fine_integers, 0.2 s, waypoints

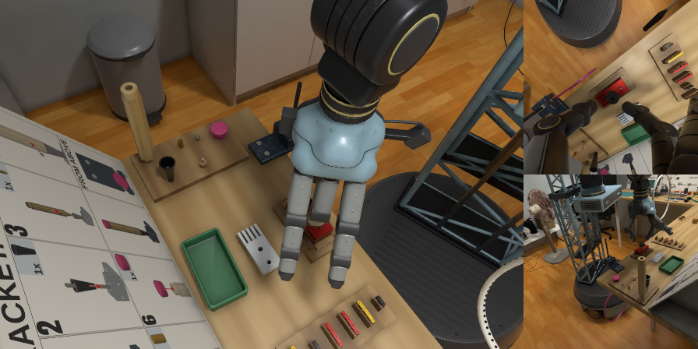R 441 -291 103, 0 0 -100, 88 47 0, 40, tips 0 -33 176, 30 125 157, 0 30 178, -30 125 157. Camera 744 -207 578, -49 -28 -83, -58 81 7
44090,-29148,10266,-16154,-26916,41,3980,0,-3299,17583,3034,12493,15670,0,3011,17834,-3034,12494,15669

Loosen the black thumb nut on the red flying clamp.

43788,-28880,10053,-17654,-25954,38,3461,0,-3104,17583,3034,12479,15700,0,2611,17734,-3034,12479,15700
